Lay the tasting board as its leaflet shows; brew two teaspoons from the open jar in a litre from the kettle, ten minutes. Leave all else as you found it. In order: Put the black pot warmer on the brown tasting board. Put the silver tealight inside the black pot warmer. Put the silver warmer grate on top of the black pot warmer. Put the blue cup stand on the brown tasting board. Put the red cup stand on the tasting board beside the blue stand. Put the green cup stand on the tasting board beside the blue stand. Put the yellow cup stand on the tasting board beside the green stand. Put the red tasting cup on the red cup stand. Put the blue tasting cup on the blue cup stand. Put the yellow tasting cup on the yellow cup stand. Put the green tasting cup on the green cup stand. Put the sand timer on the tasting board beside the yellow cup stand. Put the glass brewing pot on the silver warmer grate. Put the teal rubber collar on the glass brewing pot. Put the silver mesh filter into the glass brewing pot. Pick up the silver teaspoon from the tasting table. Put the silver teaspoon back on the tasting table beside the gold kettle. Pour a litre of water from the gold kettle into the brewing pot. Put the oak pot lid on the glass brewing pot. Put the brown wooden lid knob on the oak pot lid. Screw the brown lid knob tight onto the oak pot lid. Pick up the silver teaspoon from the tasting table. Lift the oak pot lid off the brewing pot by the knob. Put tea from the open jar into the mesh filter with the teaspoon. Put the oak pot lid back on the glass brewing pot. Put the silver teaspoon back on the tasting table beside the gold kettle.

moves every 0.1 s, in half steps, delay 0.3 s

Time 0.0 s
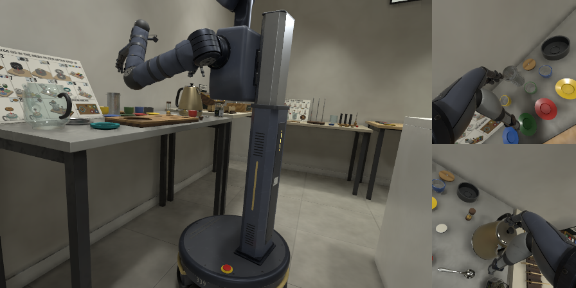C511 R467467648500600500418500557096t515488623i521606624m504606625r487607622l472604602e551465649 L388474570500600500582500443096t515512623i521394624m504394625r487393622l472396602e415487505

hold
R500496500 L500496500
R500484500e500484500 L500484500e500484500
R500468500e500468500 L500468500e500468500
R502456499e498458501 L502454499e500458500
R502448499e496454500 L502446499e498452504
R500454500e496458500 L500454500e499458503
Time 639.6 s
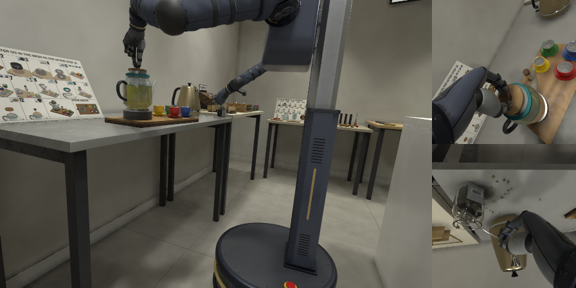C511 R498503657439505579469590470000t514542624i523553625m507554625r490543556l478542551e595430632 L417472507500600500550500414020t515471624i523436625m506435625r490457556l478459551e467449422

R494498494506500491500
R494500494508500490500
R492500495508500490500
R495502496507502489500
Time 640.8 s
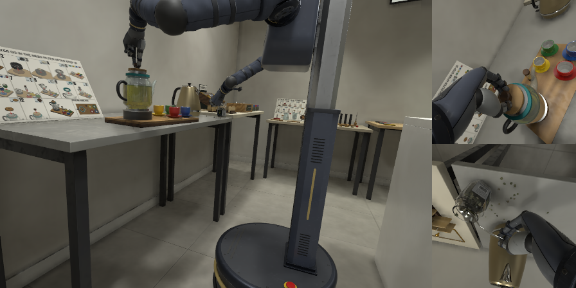C511 R494506655441505581495599490000t514543624i523554625m506554625r490543556l478542551e582433633 L417472507500600500550500414020t514471624i523436625m506435625r490457556l478459551e467449422

R498504497509500487500
R496502498507500489500
R497498499506500491500t501516494i499492497
R499496498506500494500
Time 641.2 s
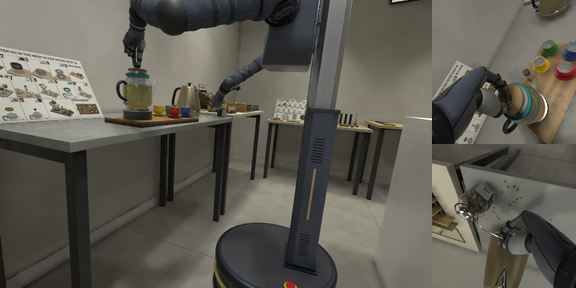C511 R493508654441505581505600497000t514543624i523554625m506554625r490543556l478542551e578434633 L417472507500600500550500414020t514471624i523436625m506435625r490457556l478459551e467449422

R499496498504502495500
hold
R500498500502500499500
hold
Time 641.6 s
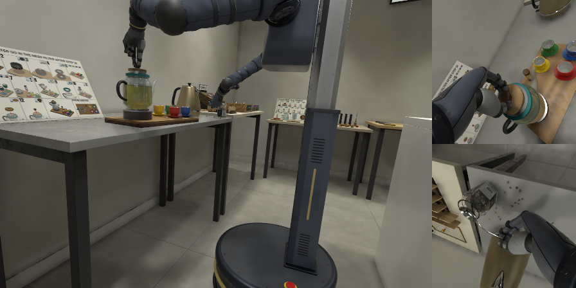C511 R493507654442505581511599501000t514542624i524554625m506554625r490543556l478542551e575435633 L417472507500600500550500414020t514471624i523436625m506435625r490457556l478459551e467449422

hold
hold
hold
hold
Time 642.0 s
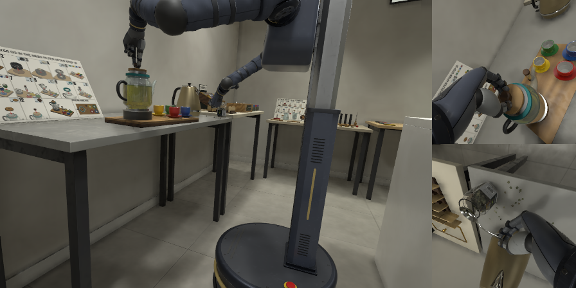C511 R493507654442505581511599502000t514542624i524554625m506554625r490543556l478542551e575435633 L417472507500600500550500414020t514471624i523436625m506435625r490457556l478459551e467449422

hold
R498500501499504498500
R495500503499508498500
R489500509498516497500
